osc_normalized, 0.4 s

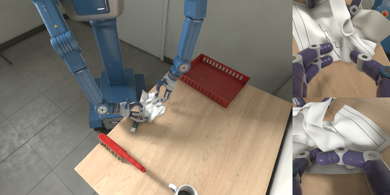R 501 194 17, 0 92 -39, 99 5 12, 31, tips 0 -39 146, 12 -20 112, -12 37 147. L 442 283 57, 12 -45 -88, -96 -29 2, 26, tips 0 22 146, 12 -21 147, -12 -21 147. Camera 997 153 799, -60 6 -80, 13 99 -2

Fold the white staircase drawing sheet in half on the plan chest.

[0.000, 0.000, 0.000, 0.000, 0.000, 0.000, 0.50, 0.000, 0.000, 0.000, 0.000, 0.000, 0.000, 0.000, 0.000, 0.000, -0.045, -0.055, -0.007, 0.058, -0.093, -0.068, -0.01, 0.000, 0.107, -0.006, 0.000, -0.075, 0.000, 0.000, -0.069, 0.000]
